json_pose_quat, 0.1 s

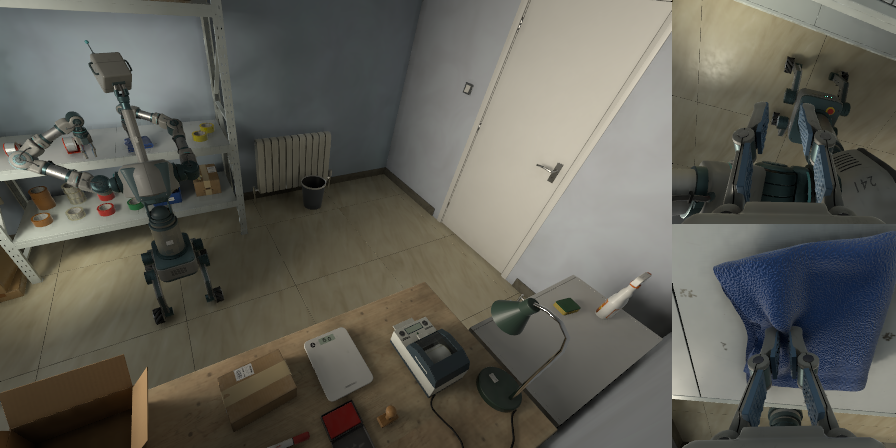R 595 33 930, 5 2 -100, 9 -100 -1, 8. L 331 260 987, 9 2 -100, 20 -98 0, 30. Base. Camera -1780 -56 1941, 63 -45 -63, -51 -85 9
{"right": {"position": [0.595, 0.033, 0.930], "rotation": [0.007, -0.999, -0.044, -0.025], "gripper": 0.008}, "left": {"position": [0.331, 0.260, 0.987], "rotation": [0.006, -0.994, -0.101, -0.044], "gripper": 0.030}, "base": [0.000, 0.000, 0.000]}

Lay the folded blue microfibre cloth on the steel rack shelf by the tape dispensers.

{"right": {"position": [0.593, 0.025, 0.951], "rotation": [0.006, -0.998, -0.054, -0.024], "gripper": 0.007}, "left": {"position": [0.330, 0.259, 0.988], "rotation": [0.006, -0.994, -0.101, -0.045]}}
